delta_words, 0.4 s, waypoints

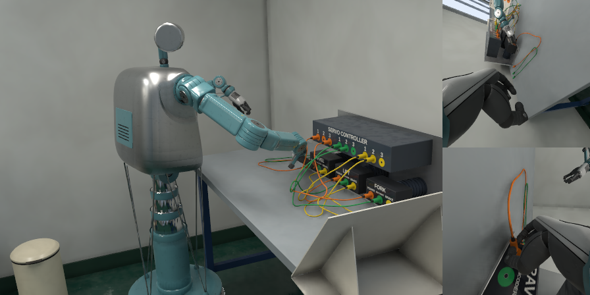R 348 622 1857, 66 72 24, -34 0 94, 4, tips 22 33 107, 18 58 108, 6 46 62. L 101 466 2326, 42 87 28, -56 0 83, 12, tips 18 -28 106, 17 -66 108, 7 -44 74. Base. Camera 653, -2 26 96, 100 7 0

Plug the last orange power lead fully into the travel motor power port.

R left 1 near 1 tipaway 0 open 3t500498500i500501500m500500500 L right 0 open 1t500500500i500499500m500500500 B500500500
